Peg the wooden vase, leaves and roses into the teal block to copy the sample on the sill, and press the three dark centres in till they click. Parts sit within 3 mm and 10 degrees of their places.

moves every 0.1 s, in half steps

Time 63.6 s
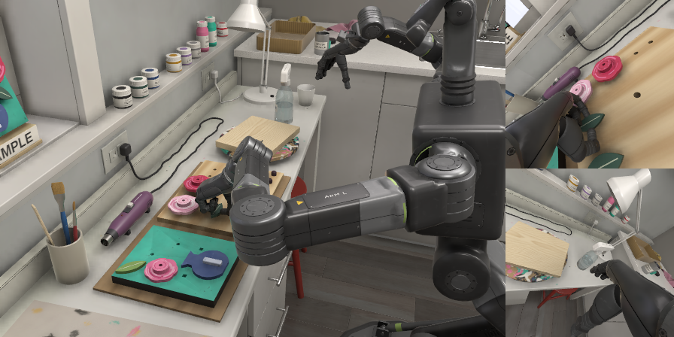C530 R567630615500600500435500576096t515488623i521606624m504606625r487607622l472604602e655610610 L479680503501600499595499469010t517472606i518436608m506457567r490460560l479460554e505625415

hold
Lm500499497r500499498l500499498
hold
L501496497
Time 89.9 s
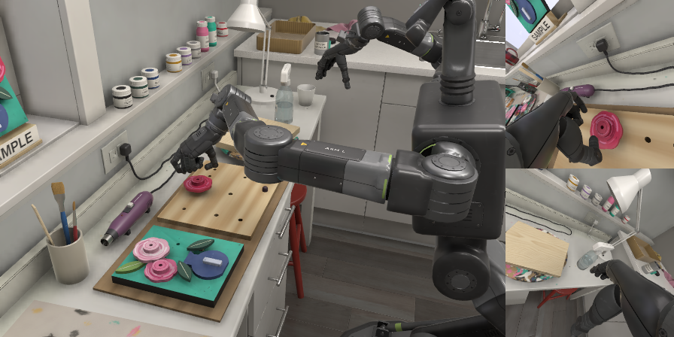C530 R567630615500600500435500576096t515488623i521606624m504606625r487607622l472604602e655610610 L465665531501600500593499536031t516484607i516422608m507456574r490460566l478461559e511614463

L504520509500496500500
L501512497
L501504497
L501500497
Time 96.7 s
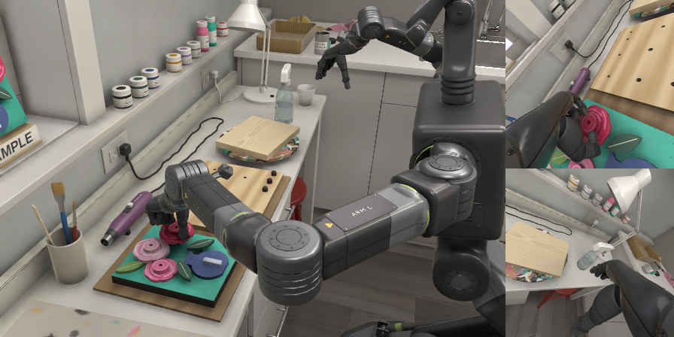C530 R567630615500600500435500576096t515488623i521606624m504606625r487607622l472604602e655610610 L459670472501600499561499421018t516476607i517432608m507455563r490457555l478458551e515618387

L502502499
L501502497
L501502497
L501504497
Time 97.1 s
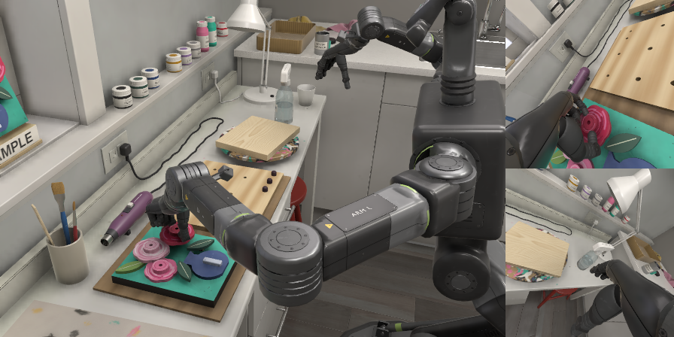C530 R567630615500600500435500576096t515488623i521606624m504606625r487607622l472604602e655610610 L459671472501600499561499421018t516476607i517432608m507455563r490457555l478458551e515618387

L502508499e500496500
L502508499
hold
hold
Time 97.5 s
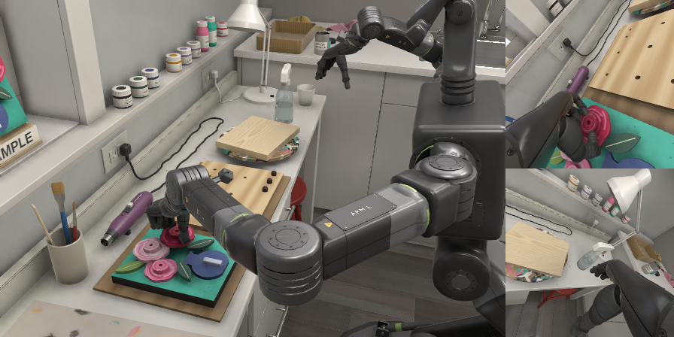C530 R567630615500600500435500576096t515488623i521606624m504606625r487607622l472604602e656610610 L459672472501600499561499421018t516476607i517432608m507455563r490457555l478458551e515618387

hold
L502502499t501494498i501507498
L502504499t500498499i500502499
Lt500501500i500499500
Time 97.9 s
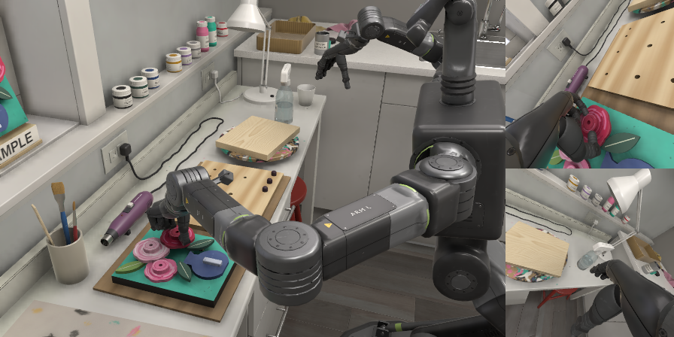C530 R567630615500600500435500576096t515488623i521606624m504606625r487607622l472604602e656610610 L459673472501600499561499421019t516476607i517431608m507455563r490457555l478458551e515618387

L501498497t500502500i500499500
Lt500503500i500498500
Lt500503500i500498500
L501494497t499506500i499493499m500501502r500501502l500501501
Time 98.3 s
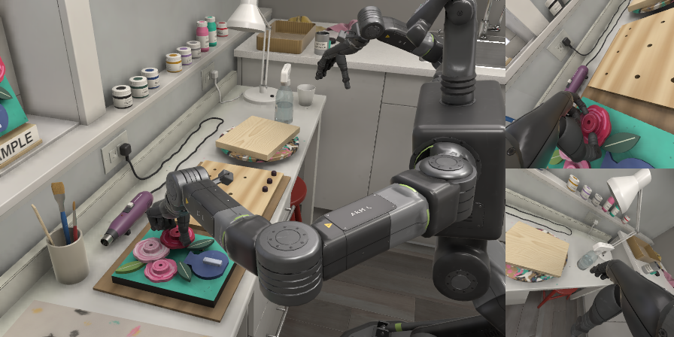C530 R567630615500600500435500576096t515488623i521606624m504606625r487607622l472604602e656610610 L459673472501600499561499421023t516479607i517429608m507455563r490457555l478458551e515618387

L502486499m500502506r500502504l500502504
L503472501i499495500m500502507r500503505l501503504
L506462504t500501500m500501507r500501506l501501505
L520460519500496500500m500500506
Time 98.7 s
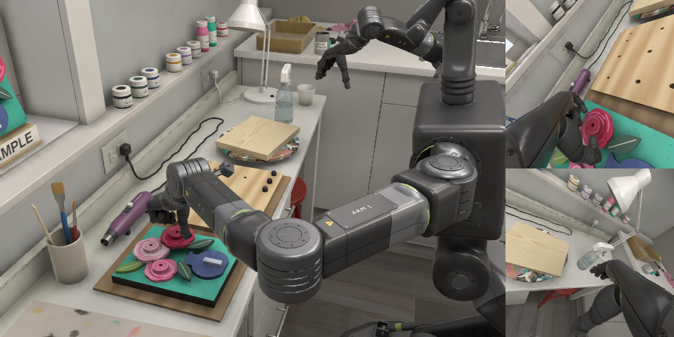C530 R567630615500600500435500576096t515488623i521606624m504606625r487607622l472604602e656610610 L459669472501600499561499421029t516484607i516422608m507457570r490460561l478461555e515617387

L536464538500494500500r500500504l500500503
L555476560500490500500
L566486575501488502500r500500502l500500502e481488535
L574494582500486500500e476490547
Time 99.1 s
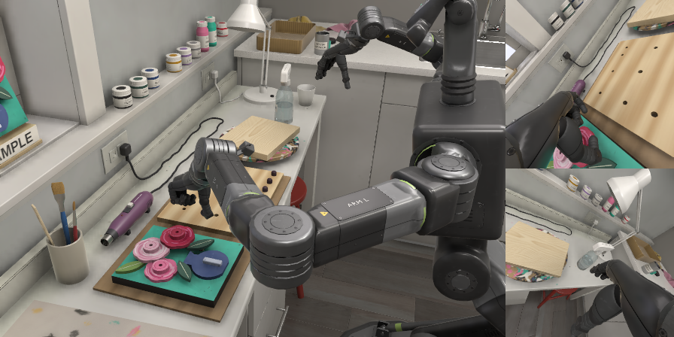C530 R567630615500600500435500576096t515488623i521606624m504606625r487607622l472604602e656610610 L471663486500600500567500426030t516484607i516422608m507457574r490459565l478461559e513614392

L574496582500484500500r500500501l501500501e474494557
L574500582500484500500e472498568
L573496580500484500500e474498576
L576498581500482500500e475500587
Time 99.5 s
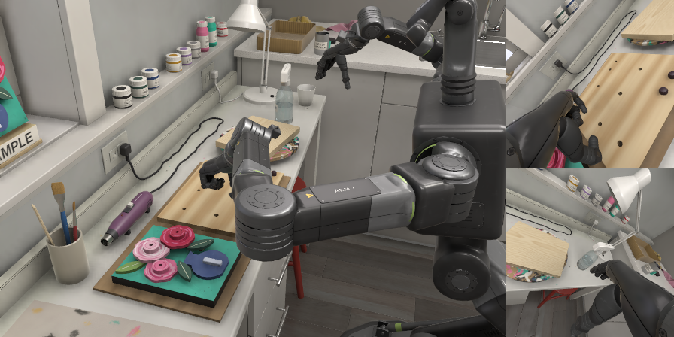C530 R567630615500600500435500576096t515488623i521606624m504606625r487607622l472604602e656610610 L487663504500600499575499434030t516484607i516422608m507457574r490459566l479461559e507614405

L575498584500482500500e477498597
L574500582500484500500e484498603
L573500580500484500500e490500606
L572508577503486501500e498504605
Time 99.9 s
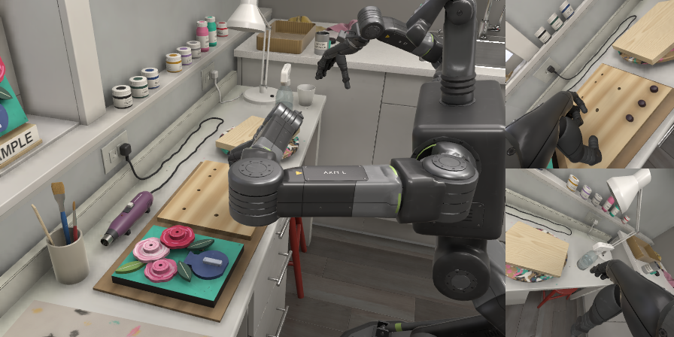C530 R567630615500600500435500576096t515488623i521606624m504606625r487607622l472604602e655610610 L502664522500600500583500444030t516484607i516422608m507457574r490460566l479461559e503613427

L566520570502488499500
L546534551500490500500
L529546528500492500500
L514544511
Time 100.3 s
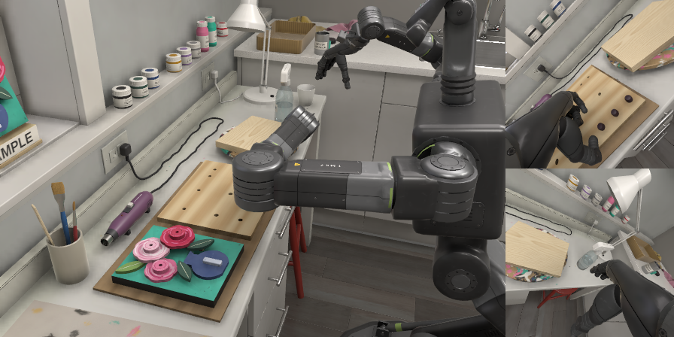C530 R567630615500600500435500576096t515488623i521606624m504606625r487607622l472604602e655610610 L511672531500600500586500450030t516484607i516422608m507457574r490460566l479461559e505618443

L505530502
L501516497
hold
hold
hold
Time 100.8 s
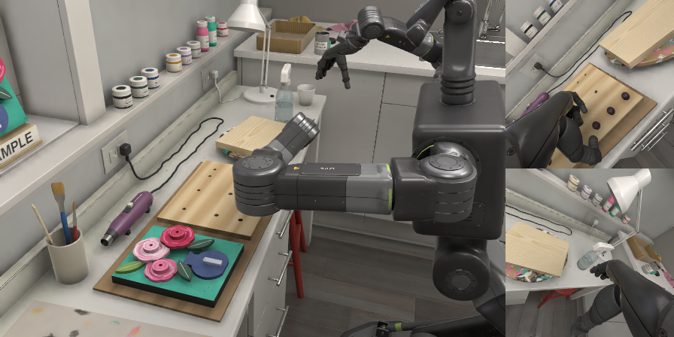C530 R567630615500600500434500576096t515488623i521606624m504606625r487607622l472604602e655610610 L511675532500600500586500450030t516484607i516422608m507457574r490460566l479461559e505621444

L501510497t501495500i500505500
L501520497t501490500
L501524497t501496500i501505500
L502518499t501498500i501505500
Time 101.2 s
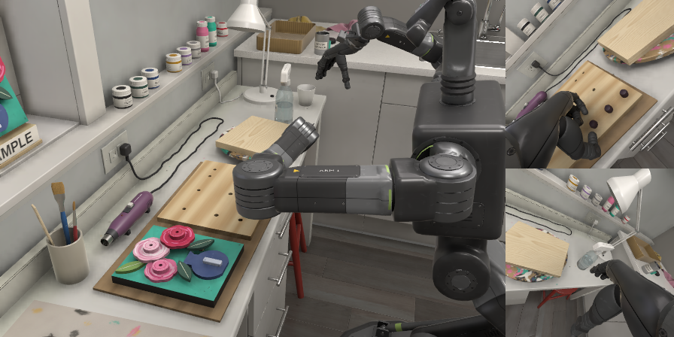C530 R567630615500600500435500576096t515488623i521606624m504606625r487607622l472604602e655610610 L511679532500600500586500450020t516477607i516427608m507457574r490460566l479461559e505623444

L502514499i500505500e501502506
L501510497t500499499
L499504498t500498499i500502500
Lt500499499i501502499
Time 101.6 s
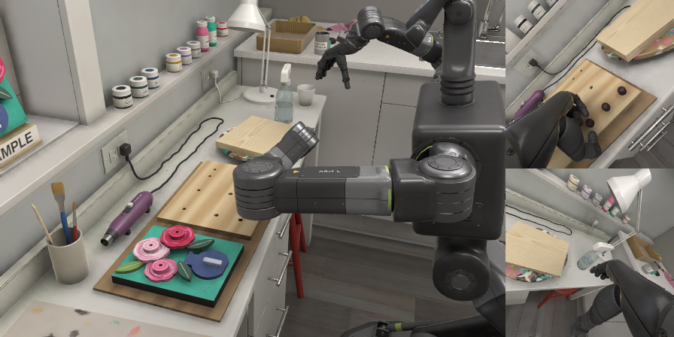C530 R567630615500600500435500576096t515488623i521606624m504606625r487607622l472604602e655610610 L511681532500600500586500450017t517477606i517432608m507457574r490460566l479461559e505623444

Lt500496499i501505498m500500499r500500498l500500499
Lt500493498i501507497m500500497r500500497l500500497
Lt500495499i500505499r500500497
Lt501498501i500502502m500500502r500500502l500500502
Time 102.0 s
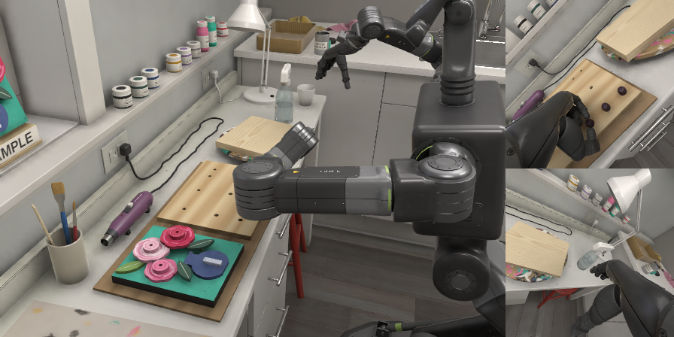C530 R567630615500600500435500576096t515488623i521606624m504606625r487607622l472604602e655610610 L511681532500600500586500450008t517471605i518438605m507457571r490460563l479461557e505623444

Lt501499502i500502503
Lt500498501i500503501
Lt500496500i501505500
Lt500495500i501505500
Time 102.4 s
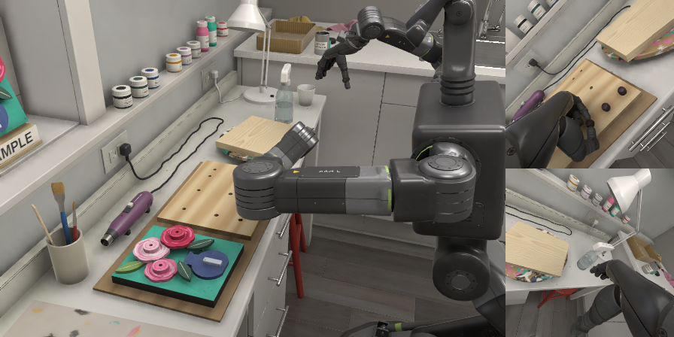C530 R567630615500600500435500576096t515488623i521606624m504606625r487607622l472604602e655610610 L511681532500600500586500450005t518469606i518441608m507457574r490459566l479461560e505623444

Lt500498499i500502499l500500499
Lt501495497i501505497m500500497r500500497l500500497
Lt501491495i501508495
Lm500500497r500500497l501500497
